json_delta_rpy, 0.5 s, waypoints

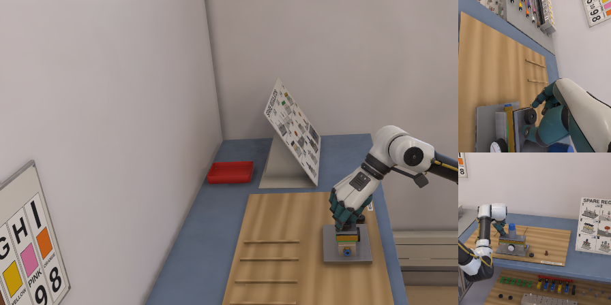R 529 -328 111, 23 -30 -93, 78 63 -1, 21, tips 15 22 125, 15 72 126, 7 43 75, -10 40 66, -21 39 59. Base. Camera 737 746 776, 4 -92 -39, -99 0 -12

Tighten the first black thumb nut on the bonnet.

{"arm": {"position": {"x": 0.3, "y": 0.1, "z": -1.6}, "rotation": {"roll": 0.5, "pitch": -0.3, "yaw": -0.1}, "grip": 0.09, "thumb": {"thumb_x": 0.1, "thumb_y": 7.9, "thumb_z": 0.1}, "index": {"index_x": 0.0, "index_y": -9.0, "index_z": 0.0}, "middle": {"middle_x": 0.0, "middle_y": 0.0, "middle_z": 0.1}, "ring": {"ring_x": -0.1, "ring_y": 0.0, "ring_z": 0.1}, "little": {"little_x": 0.2, "little_y": 0.0, "little_z": 0.0}}, "base": {"forward": 0.0, "left": 0.2, "turn_left": 0.0}}
